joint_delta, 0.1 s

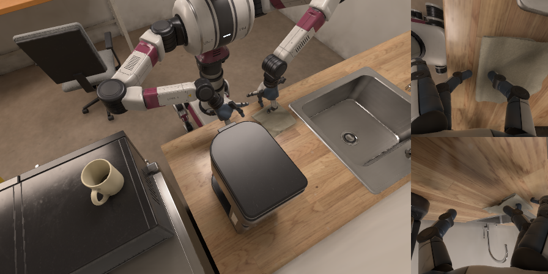R joints 90 58 87 133 -119 -52 -54, 491 -107 975, 44 48 -76, -74 67 0, 89, tips 0 -54 145, 23 102 129, 0 53 146, -23 100 131. L joints 127 16 48 117 104 50 91, 443 72 928, 7 1 -100, 99 8 7, 28, tips 0 25 145, 23 -98 133, 0 -21 146, -23 -102 129. Torso joints 212. Camera 886 -437 1723, -47 20 -86, 46 88 -5

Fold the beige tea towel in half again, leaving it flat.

R500500500499501500499501t500500500i500499501m500500500r500504496 L498500499499499500499492t500494500i500495495m500504500r500500500
